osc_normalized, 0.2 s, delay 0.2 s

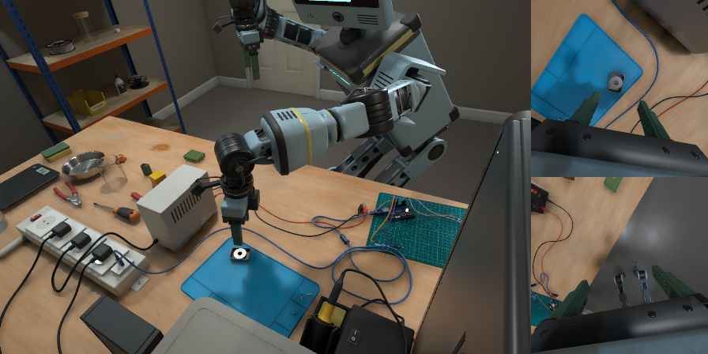R 498 25 301, 0 0 -100, 0 -100 0, 110. L 655 490 100, 7 -3 -100, -39 -92 0, 66. Camera 677 1013 649, -14 -77 -62, -96 25 -10

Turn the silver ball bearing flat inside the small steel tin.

[0.000, 0.000, 0.000, 0.000, 0.000, 0.000, -1.00, -0.106, -0.033, 0.101, 0.003, -0.004, -0.001, -0.41]
